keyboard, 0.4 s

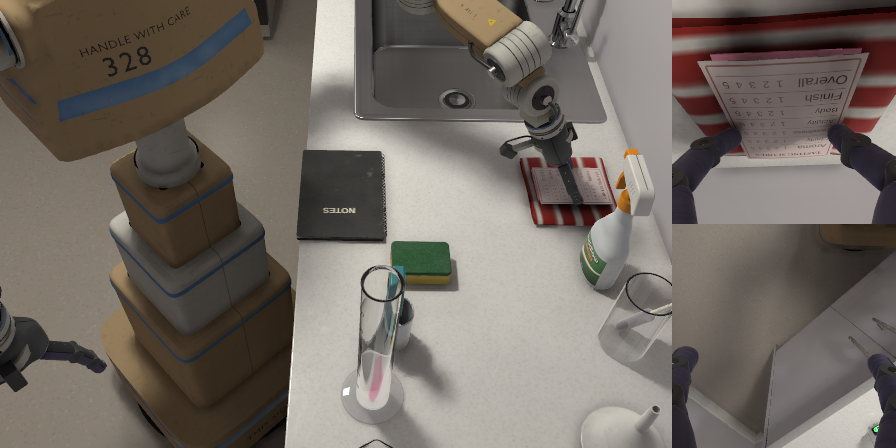R -332 698 317, 0 100 0, 72 0 69, 126, tips 0 -74 146, 0 74 147. L 419 861 812, 51 86 -1, 2 0 100, 66, tips 0 42 146, 0 -41 147. Camera 1805, 0 77 64, 100 0 0

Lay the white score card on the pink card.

L> s1 z11 thumb 0 11 0 index 0 -12 0
